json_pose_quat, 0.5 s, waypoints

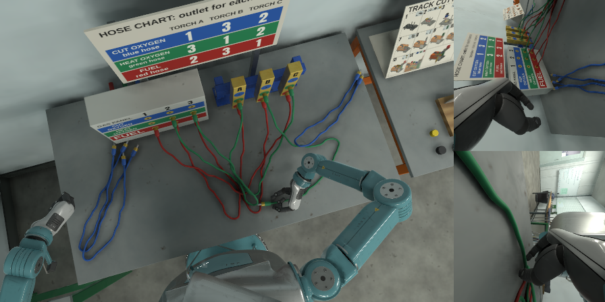R 265 -251 12, 9 70 -70, -98 17 4, 10, tips 13 29 124, 15 65 126, 7 44 74. L 448 402 255, 57 30 -77, -47 88 0, 10, tips 15 -29 124, 15 -64 126, 7 -43 74. Base. Camera 270 -60 1274, 18 -6 -98, -28 -96 0
{"right": {"position": [0.265, -0.251, 0.012], "rotation": [0.282, -0.587, 0.712, 0.262], "gripper": 0.010, "thumb": [0.013, 0.029, 0.124], "index": [0.015, 0.065, 0.126], "middle": [0.007, 0.044, 0.074]}, "left": {"position": [0.448, 0.402, 0.255], "rotation": [0.332, -0.229, 0.911, 0.083], "gripper": 0.010, "thumb": [0.015, -0.029, 0.124], "index": [0.015, -0.064, 0.126], "middle": [0.007, -0.043, 0.074]}, "base": [0.000, 0.000, 0.000]}

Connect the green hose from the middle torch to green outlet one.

{"right": {"position": [0.264, -0.251, 0.010], "rotation": [0.280, -0.588, 0.712, 0.262], "gripper": 0.000, "thumb": [0.015, 0.038, 0.124], "index": [0.016, 0.053, 0.125], "middle": [0.007, 0.044, 0.075]}}
